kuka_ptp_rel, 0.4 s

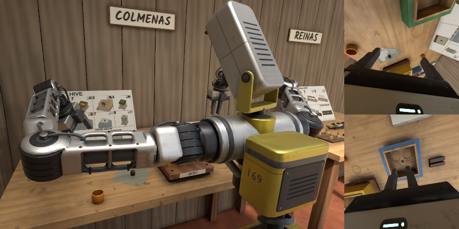R joints 113 39 -98 83 -80 92 44, 527 -209 1021, 16 0 -99, -1 -100 0, 24. L joints 54 91 -37 91 -63 90 -112, 395 442 1000, 26 -45 -85, 83 -34 44, 110. Torso joints 329. Base. Camera -406 457 1292, 88 -40 -25, -40 -92 4

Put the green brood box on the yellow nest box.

R: PTP_REL {A1 0.78, A2 -0.14, A3 -1.01, A4 -0.08, A5 0.67, A6 -0.42, A7 -0.11}
L: PTP_REL {A1 27.66, A2 -7.06, A3 -27.42, A4 -2.58, A5 -1.60, A6 0.29, A7 8.56}
SET_torso({t1 -1.0})
